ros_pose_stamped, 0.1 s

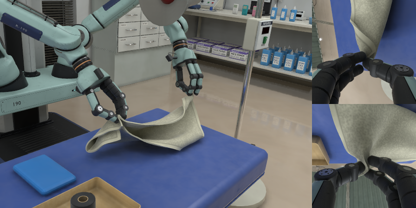R 707 -106 163, 64 19 -75, -14 98 13, 0, tips 0 -8 174, 15 16 176, -15 10 179. L 708 290 164, 54 -21 -82, -83 6 -56, 0, tips 0 8 174, 15 -4 175, -15 -12 178. Camera 1395 -732 569, -60 71 -36, 74 66 7
right_pose: {position: {x: 0.7065, y: -0.1058, z: 0.1626}, orientation: {x: -0.042, y: 0.933, z: 0.086, w: 0.346}}
right_gripper: {position: 0.0000}
right_thumb: {thumb_x: 0.0000, thumb_y: -0.0083, thumb_z: 0.1741}
right_index: {index_x: 0.0152, index_y: 0.0158, index_z: 0.1762}
right_middle: {middle_x: -0.0152, middle_y: 0.0103, middle_z: 0.1789}
left_pose: {position: {x: 0.7079, y: 0.2897, z: 0.1636}, orientation: {x: -0.632, y: 0.714, z: -0.267, w: 0.139}}
left_gripper: {position: 0.0000}
left_thumb: {thumb_x: 0.0000, thumb_y: 0.0082, thumb_z: 0.1742}
left_index: {index_x: 0.0152, index_y: -0.0042, index_z: 0.1749}
left_middle: {middle_x: -0.0152, middle_y: -0.0118, middle_z: 0.1778}

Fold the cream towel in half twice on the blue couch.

right_pose: {position: {x: 0.6713, y: -0.1060, z: 0.1352}, orientation: {x: -0.033, y: 0.948, z: 0.077, w: 0.306}}
right_thumb: {thumb_x: 0.0000, thumb_y: 0.0120, thumb_z: 0.1628}
right_index: {index_x: 0.0152, index_y: 0.0009, index_z: 0.1700}
right_middle: {middle_x: -0.0152, middle_y: -0.0128, middle_z: 0.1671}
left_pose: {position: {x: 0.6723, y: 0.2896, z: 0.1368}, orientation: {x: -0.657, y: 0.707, z: -0.231, w: 0.123}}
left_thumb: {thumb_x: 0.0000, thumb_y: -0.0128, thumb_z: 0.1622}
left_index: {index_x: 0.0152, index_y: 0.0069, index_z: 0.1693}
left_middle: {middle_x: -0.0152, middle_y: 0.0098, middle_z: 0.1676}
